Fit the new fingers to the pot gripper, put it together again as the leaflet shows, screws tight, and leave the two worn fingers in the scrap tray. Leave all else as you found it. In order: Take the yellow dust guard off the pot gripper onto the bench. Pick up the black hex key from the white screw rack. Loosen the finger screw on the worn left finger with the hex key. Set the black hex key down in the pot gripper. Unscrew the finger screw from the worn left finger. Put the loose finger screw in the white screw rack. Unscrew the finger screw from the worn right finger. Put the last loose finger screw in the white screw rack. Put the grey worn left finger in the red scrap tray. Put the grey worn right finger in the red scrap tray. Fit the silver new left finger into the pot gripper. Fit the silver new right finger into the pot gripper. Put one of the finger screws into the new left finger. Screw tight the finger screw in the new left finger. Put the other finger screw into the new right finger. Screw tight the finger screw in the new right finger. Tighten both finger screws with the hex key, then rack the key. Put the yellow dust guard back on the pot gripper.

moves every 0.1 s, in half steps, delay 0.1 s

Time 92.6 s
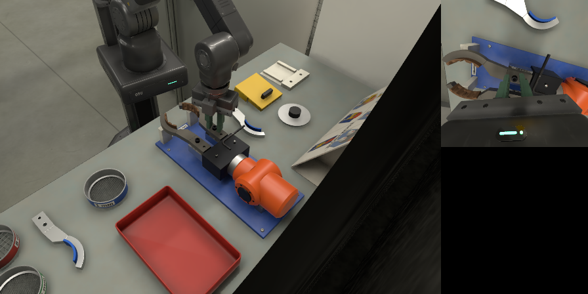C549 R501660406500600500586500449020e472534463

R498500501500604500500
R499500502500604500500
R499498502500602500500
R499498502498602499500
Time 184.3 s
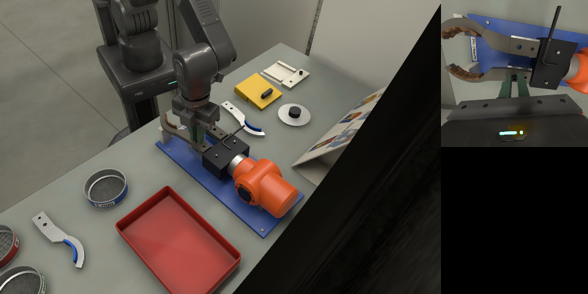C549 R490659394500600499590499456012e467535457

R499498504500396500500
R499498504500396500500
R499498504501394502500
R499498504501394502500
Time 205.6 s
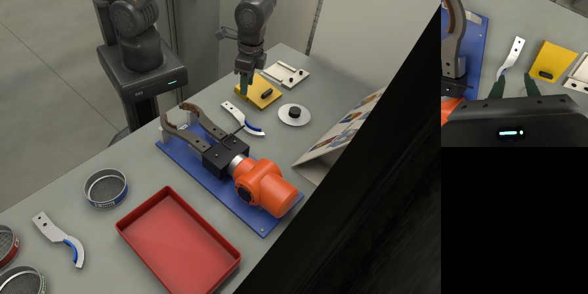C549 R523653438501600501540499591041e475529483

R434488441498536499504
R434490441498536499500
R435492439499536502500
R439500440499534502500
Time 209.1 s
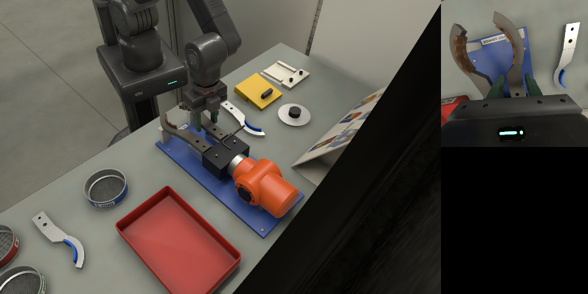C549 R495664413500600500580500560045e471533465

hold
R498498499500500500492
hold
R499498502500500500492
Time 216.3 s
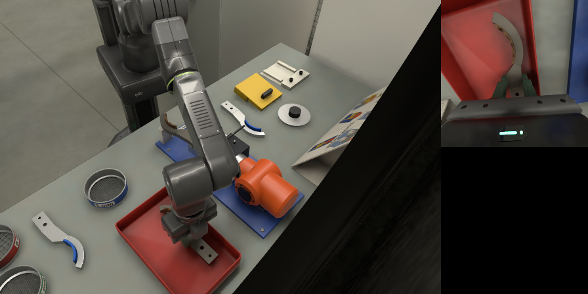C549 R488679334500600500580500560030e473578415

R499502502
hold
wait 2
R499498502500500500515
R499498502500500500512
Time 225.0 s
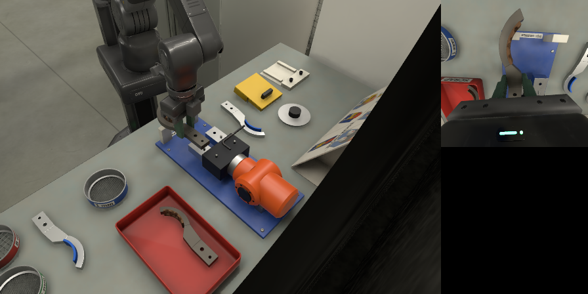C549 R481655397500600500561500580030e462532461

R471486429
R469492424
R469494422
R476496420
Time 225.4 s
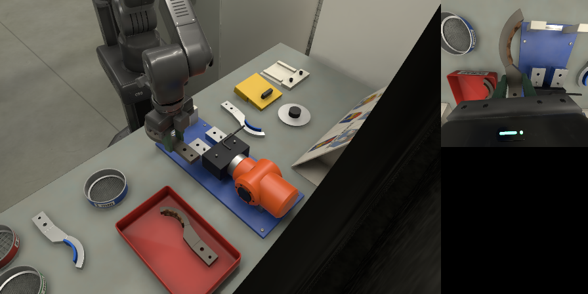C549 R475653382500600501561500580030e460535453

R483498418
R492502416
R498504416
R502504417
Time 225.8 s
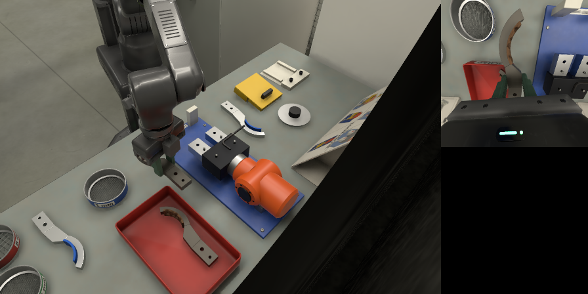C549 R472653364500600501561500580030e460542442

R504504418
R502506417
R503508415
R506512418
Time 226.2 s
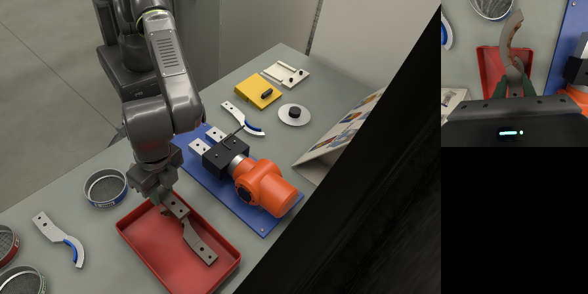C549 R472655345500600501561500580030e462553429

R510518424
R515528429
R517536436
R517540451
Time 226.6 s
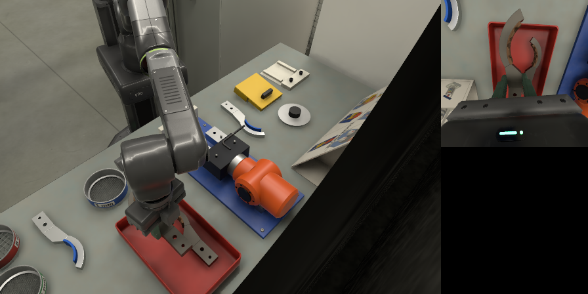C549 R475660328500600501561500580030e464569417

R514538467
R509532484
R503526497
R499514504
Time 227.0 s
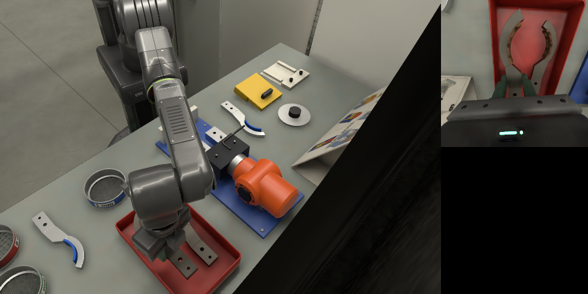C549 R477668322500600500561500580030e466582410

R499502504
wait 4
R501498502
hold
R501496502
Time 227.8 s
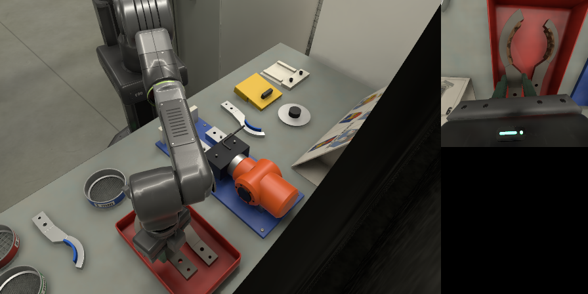C549 R477670322500600500561500580030e466583410

R501496502
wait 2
R501500504
R501506504
R499510502
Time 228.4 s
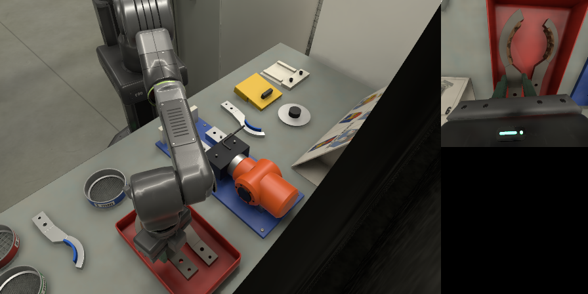C549 R477670322500600500561500580030e466583410

R499514502
R499518502
R499522504
R499522504
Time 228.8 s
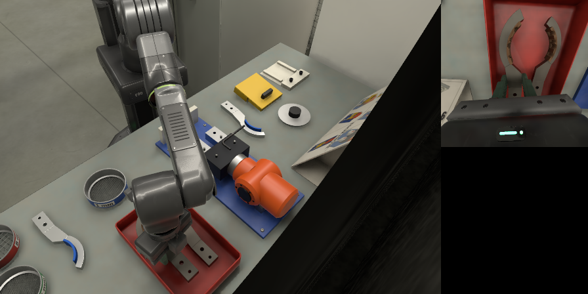C549 R477673322500600500561500580030e466584409

R499520502
R499516502
R499512502
R499510502
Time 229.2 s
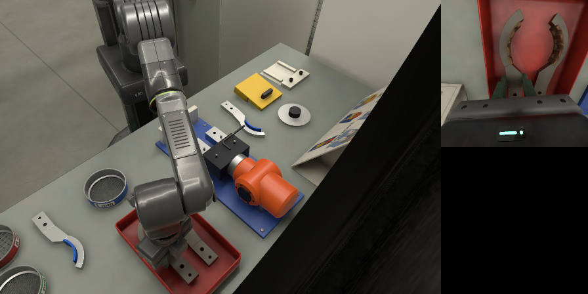C549 R477678322500600500561500580030e467586408

R501508502
hold
hold
hold
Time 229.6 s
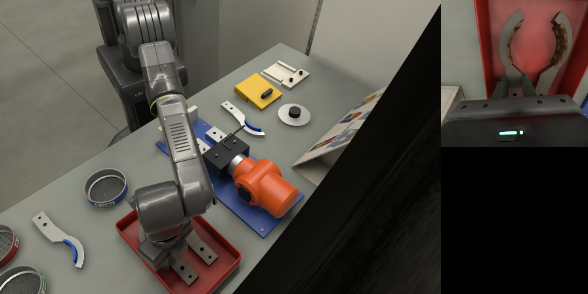C549 R477680322500600500561500580030e467587408

R499498502500500500514
R499498502500500500510
hold
hold
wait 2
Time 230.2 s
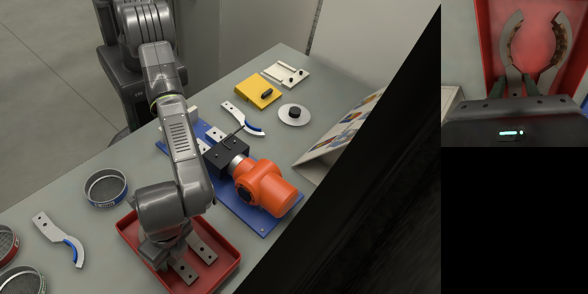C549 R477680322500600500561500580040e467588408

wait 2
R499484502
R499466504
R501446504
R500434506
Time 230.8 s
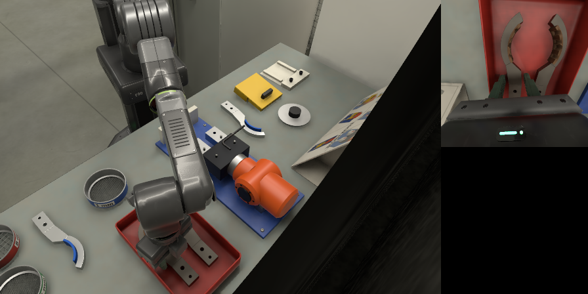C549 R477676322500600500561500580040e466586409

R502426515500494500500
R500428529500488500500
R500436550500480500500
R501446567500474500500
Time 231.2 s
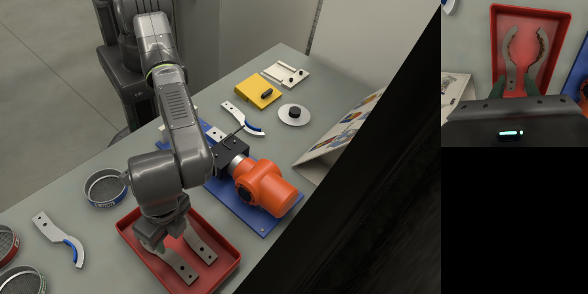C549 R477661326500600500556500583040e466576413

R504452578500468500500
R507460581500464500500
R514470584500456500500
R521478584502448501503
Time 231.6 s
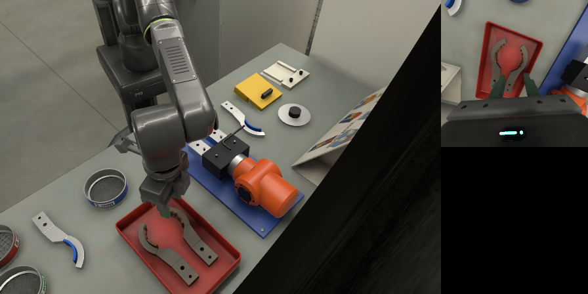C549 R478652343500600500533500594040e464558426

R527482583502444501500
R529486584500444500504
R530486586500444500500
R528486586500444500505
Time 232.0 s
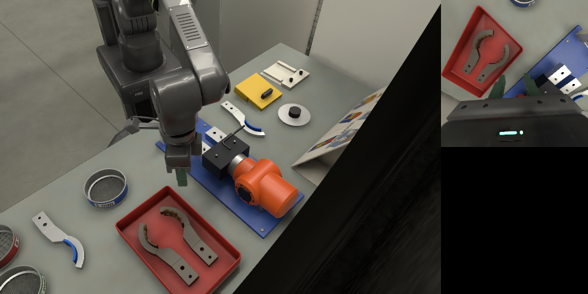C549 R484649360500600500492500600040e465547438

R528486586502444501500
R530488586502444501507
R533488585500444500500
R531488583500444500500
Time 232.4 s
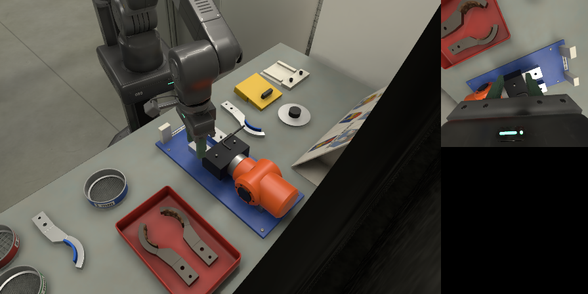C549 R491646378500600500452500587047e466538451

R530488582500444500500
R530490582502444501500
R531498583502442501500
R534506581500440500500
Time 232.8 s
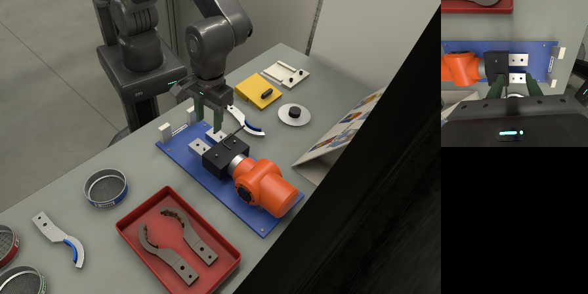C549 R499644396499600500420499560047e466532463

R534512581501438498500
R534516581501438498500
R535518579500438500500
R535520579502438501500
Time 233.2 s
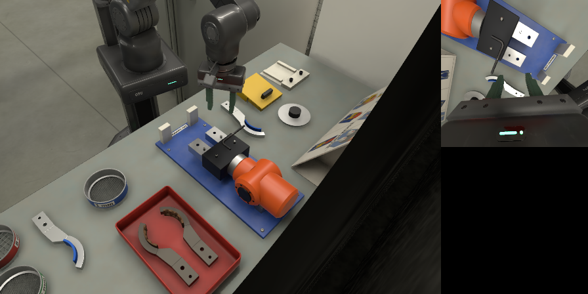C549 R507648413500600499401500517047e468529472

R537520578502438501500
R535520577500440500500
R532526572501444498500
R530538561501450498500
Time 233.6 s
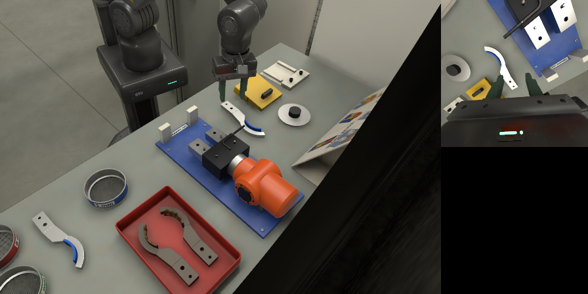C549 R515652430499600499404499472047e471528479

R525556543502462501500
R520568529502474501500
R514568517501486498500
R505560510
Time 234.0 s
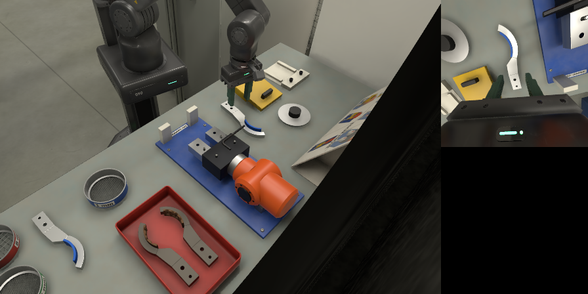C549 R520665438499600500415499448047e480532479

R501546504
R498532501500500500500
R498516499
hold
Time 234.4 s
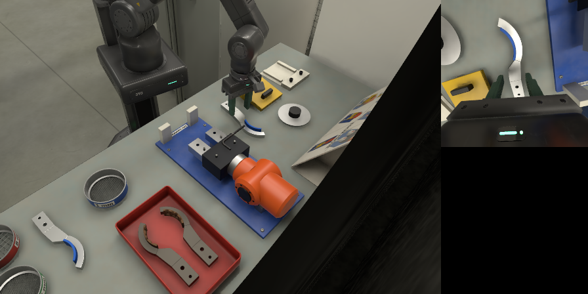C549 R521675439499600500415499447047e488537475

hold
R498498501
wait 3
R496498499
hold
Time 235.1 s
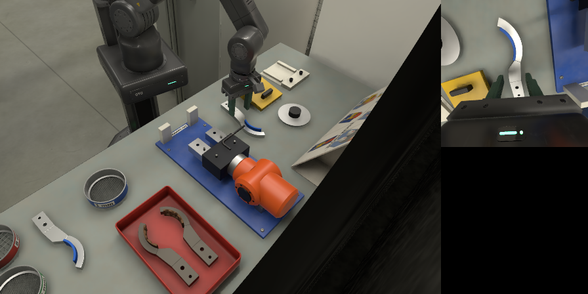C549 R521675439499600500415499447047e488537475

hold
hold
R498502501
R498506501
R499512502
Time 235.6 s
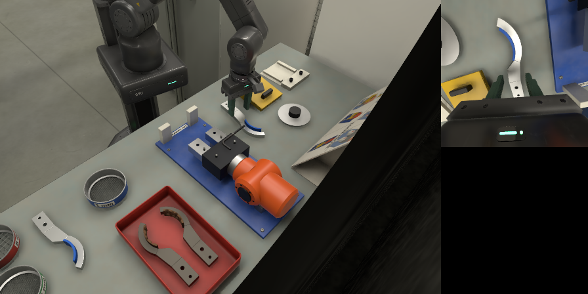C549 R521675439499600500415499447047e488537475

R499514502
R498516501
R498516501
R497516503
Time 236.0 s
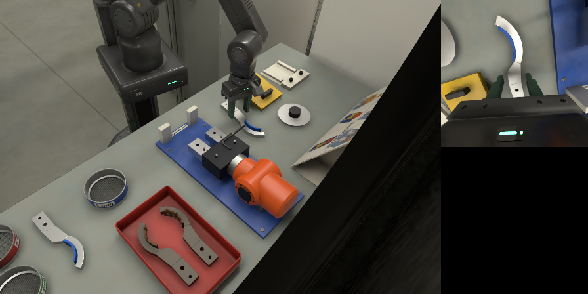C549 R521678439499600500415499447047e490539474

R499514504
R499510502
R498506499
hold
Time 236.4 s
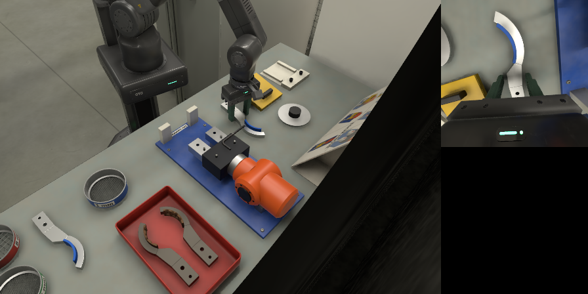C549 R521681439499600500415499447047e493541473

R498500501
hold
hold
R498498501500500500492
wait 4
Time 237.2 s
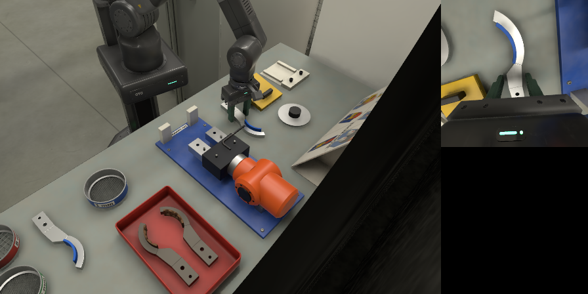C549 R521681439499600500415499447047e493541473

R498498499500500500492
hold
R498500499501500498492
hold
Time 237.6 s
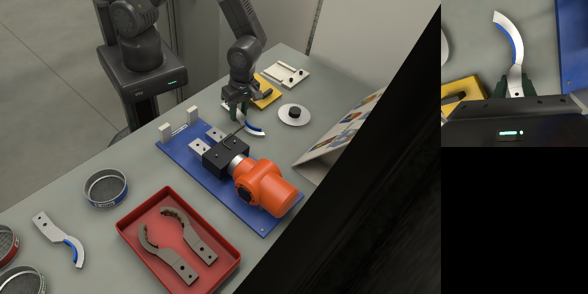C549 R521681439499600500415499447031e493541473

hold
hold
hold
R499486502
R499472502
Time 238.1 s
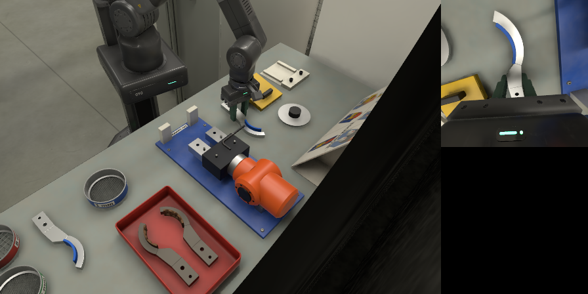C549 R521681439500600500415500447030e493541473

R498454501
R498440501500502500500
R498428499500514500500
R498424499500524500500
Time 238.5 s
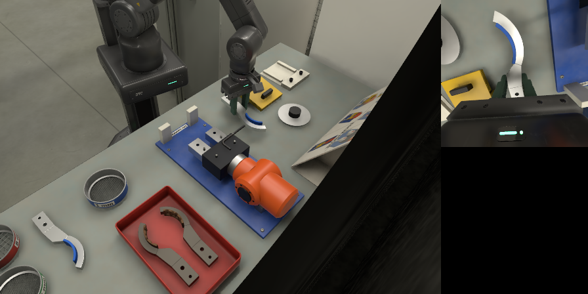C549 R521673439500600500415500447030e486536476

R496426499500530500500
R496430499500532500500
R493444496500536500500
R490460493500542500500
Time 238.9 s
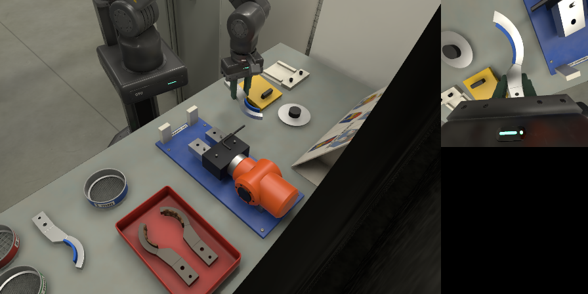C549 R520657439500600500406500466030e476529482

R487476488500546500500
R486488485500548500500
R484492485499548502500
R483492487499548502500
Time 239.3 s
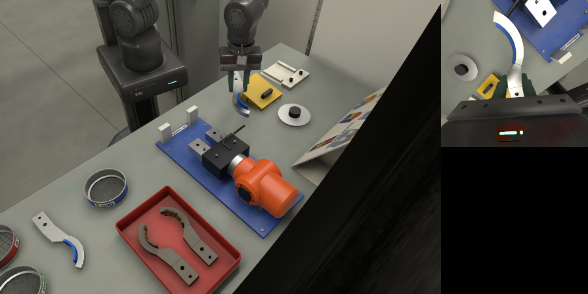C549 R518651437500600500400500499030e471527483

R483490487498548499500
R482490484498548499500
R482492484500548500500
R484492485500548500500
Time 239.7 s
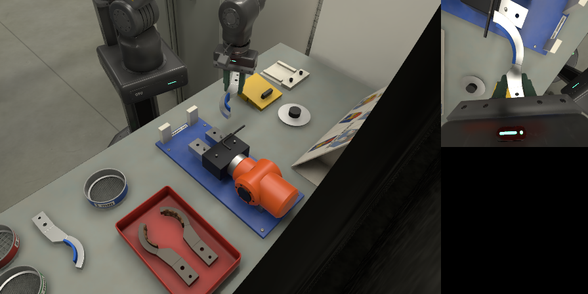C549 R514650433500600500408500539030e468527482

R486492485500548500500
R484492485500548500500
R484494485500548500500
R484494485500548500500
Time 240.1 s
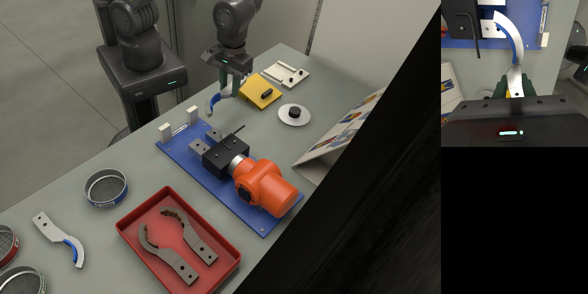C549 R511649430500600500425500566030e467526481

R482496482500548500500
R482498482498548499500
R482500482498548499500
R484502485500548500500
